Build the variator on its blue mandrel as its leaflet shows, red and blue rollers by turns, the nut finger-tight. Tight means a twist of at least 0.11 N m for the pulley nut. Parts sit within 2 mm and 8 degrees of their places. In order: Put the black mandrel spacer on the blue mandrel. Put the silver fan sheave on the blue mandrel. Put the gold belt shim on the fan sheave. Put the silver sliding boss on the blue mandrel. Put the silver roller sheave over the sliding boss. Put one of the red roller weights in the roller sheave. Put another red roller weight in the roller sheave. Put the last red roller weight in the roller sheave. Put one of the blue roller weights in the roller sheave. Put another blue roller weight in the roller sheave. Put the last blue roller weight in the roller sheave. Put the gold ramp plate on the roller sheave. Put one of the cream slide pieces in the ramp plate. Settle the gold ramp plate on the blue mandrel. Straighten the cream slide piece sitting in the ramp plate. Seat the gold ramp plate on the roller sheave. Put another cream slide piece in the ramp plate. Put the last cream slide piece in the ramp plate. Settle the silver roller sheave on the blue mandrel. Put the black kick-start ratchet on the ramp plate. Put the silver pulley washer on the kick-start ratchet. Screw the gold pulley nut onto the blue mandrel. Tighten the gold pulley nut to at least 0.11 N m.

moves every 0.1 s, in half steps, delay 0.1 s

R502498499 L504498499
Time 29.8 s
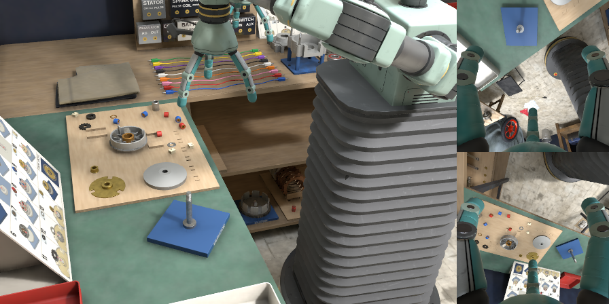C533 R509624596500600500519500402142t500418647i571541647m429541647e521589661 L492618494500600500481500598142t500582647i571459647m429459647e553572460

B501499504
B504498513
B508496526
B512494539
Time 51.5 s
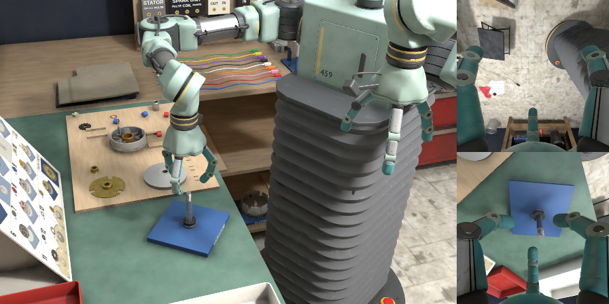C533 R475673495499600501570502429080t500453645i542524646m458524646e455612565 L569617445500600500427500568142t500582647i571459647m429459647e637576438

R446514647507500502500t500478500i519511500m480511500
R446536647507500502500t500484500
R448558640507500502500
R457574619507500502500i502501500
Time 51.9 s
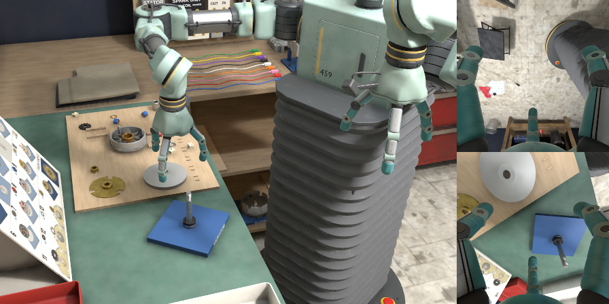C533 R465676519497600505570505429131t500426647i563537647m436537647e450614587 L569617446500600500427500568142t500582647i571459647m429459647e637576438

R468576596507500502500
R479562561
R490542534
R497520513
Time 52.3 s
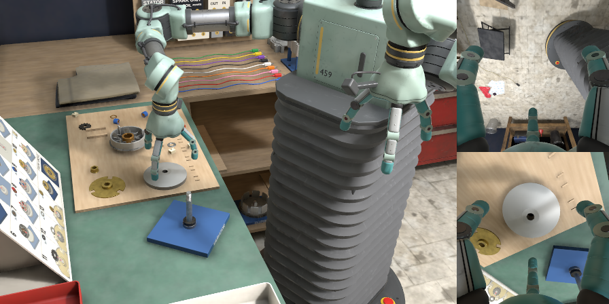C533 R460688534496600508570508429134t500425647i565538647m435537647e450619598 L569617446500600500427500568142t500582647i571459647m429459647e637576438

hold
R501500502
hold
hold
R500504500498502499500
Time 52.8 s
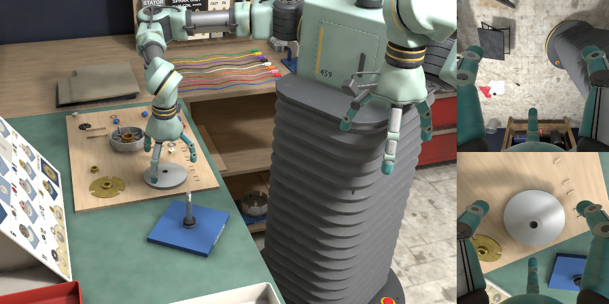C533 R460690535496600508570509429134t500425647i565538647m435537647e450620599 L569617446500600500427500568142t500582647i571459647m429459647e637576438

R498514501493502498500
R498530501
R498542501493500498500
R500540500
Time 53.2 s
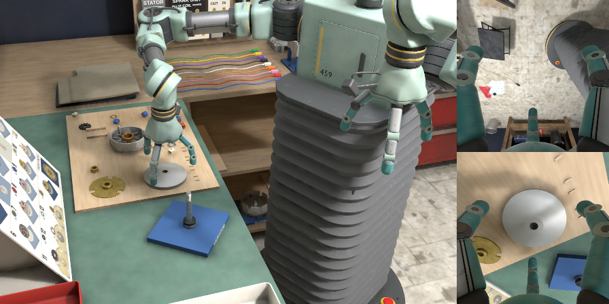C533 R459694535497600506570506429134t500425647i565538647m435537647e451623600 L569617446500600500427500568142t500582647i571459647m429459647e637576438

R500530500
R502516499
hold
R502500501
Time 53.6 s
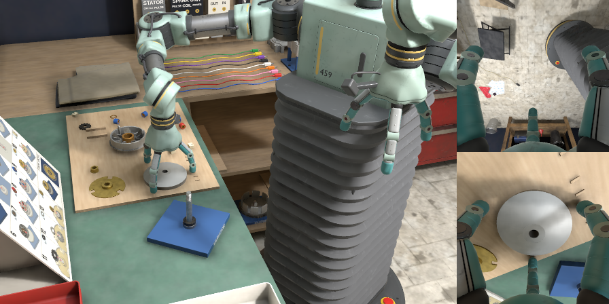C533 R459699535498600504570504429134t500425647i565538647m435537647e451625600 L569617446500600500427500568142t500582647i571459647m429459647e637576438

hold
Rt500506500i497498500m504498500
Rt500507500i496498500m505498500
Ri496498500
Ri496498500m504498500
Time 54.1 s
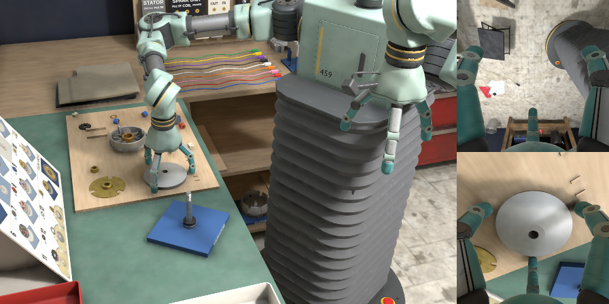C533 R459699535498600504570504429121t500432647i560535647m441534647e451625601 L569617446500600500427500568142t500582647i571459647m429459647e637576438

Ri496498500m504497500
Rt500501500i496498500m504497500
Rt500502500i496497500m504497500
Rt500503500i496497500m504498500
Rt500503500i496497500m505498500
Rt500503500i501500500m500501500
Rt500503500i501501500m500501500
Rt500504500
Rt500503501i494497501m506496501
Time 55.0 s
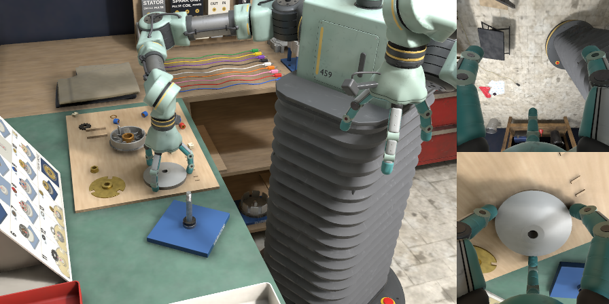C533 R459699535498600504570504429111t500437647i556532647m445532647e451625601 L569617446500600500427500568142t500582647i571459647m429459647e637576438

Rt500512501i482490501m519489501
Rt500521500i470483498m530482498
Rt500524499i468482497m533481497
Rm532482496
Ri468484497
hold
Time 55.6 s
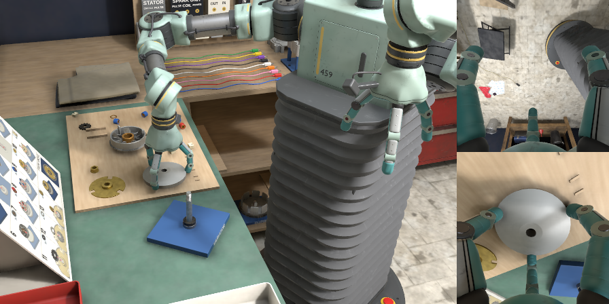C533 R459698534497600505570506429103t500444647i554528647m447528647e451625600 L570617445500600500427500568142t500582647i571459647m429459647e637576438

R499500504
R499496504
R501486504
R501472502
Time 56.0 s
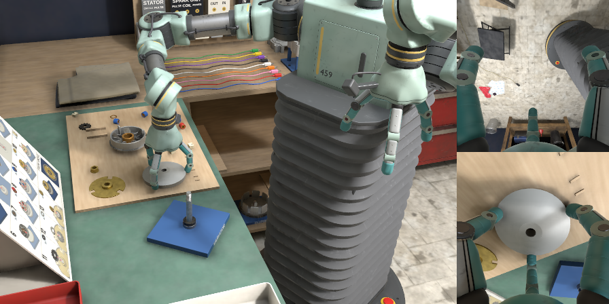C533 R459697534497600505570506429098t500449647i554526647m447526647e451624600 L569617445500600500427500568142t500582647i571459647m429459647e637576438

R501468504
R501472504
R501478504t500521494i477488490m523488489
hold
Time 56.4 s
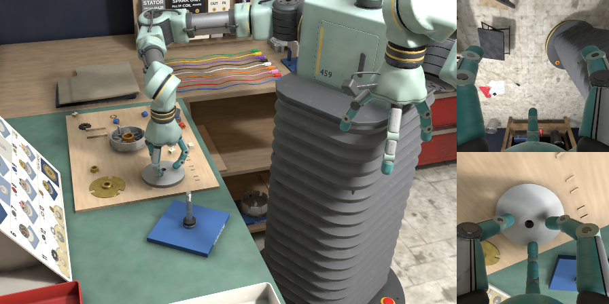C533 R459693535498600504570505429040t500465646i521512643m479512642e451622601 L569617446500600500427500568142t500582647i571459647m429459647e637576438

R502500501t500497495i511507496m489506496
Rt500487497i513508494m488507495
Rt500488497i506504495m495503497
Rt500499495i493496495m510494496
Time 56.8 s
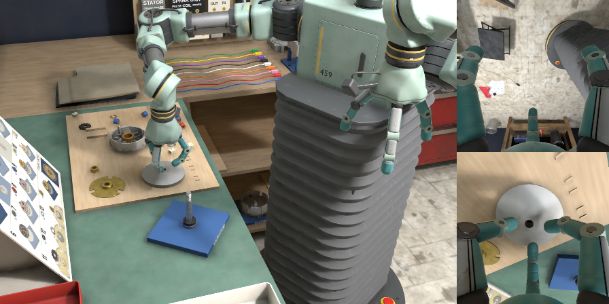C533 R459694535498600504570504429045t500464640i524514635m476514634e451622601 L569617446500600500427500568142t500582647i571459647m429459647e637576438

Rt500503495i499499498m506496499
Rt500501498i511506505m488507505
Rt500494507i520511513m477513513
Rt500480511i521512511m476514511
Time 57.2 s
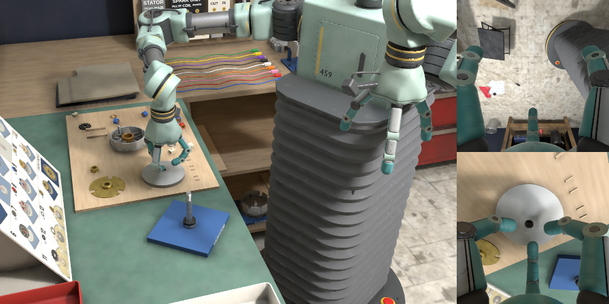C533 R459694535498600504570504429051t500464637i529517639m473516639e451622601 L569617446500600500427500568142t500582647i571459647m429459647e637576438

Rt500473509i521512507m477514507
Rt500474504i524514503m475515503
Rt500478500i522513501m477513501
Rt500485500i516509500m484509500
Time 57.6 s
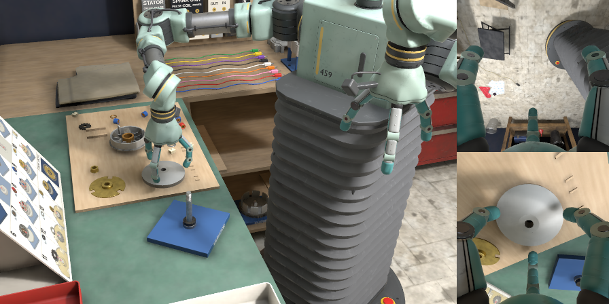C533 R459694535498600504570504429116t500434647i557533647m443533647e451622601 L569617446500600500427500568142t500582647i571459647m429459647e637576438

hold
hold
Rt500499500
hold
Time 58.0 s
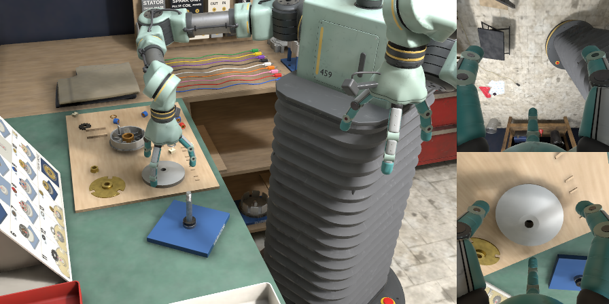C533 R459694535498600504570504429133t500425647i564537647m436537647e451622601 L569617446500600500427500568142t500582647i571459647m429459647e637576438

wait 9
R502498499
hold
hold
hold
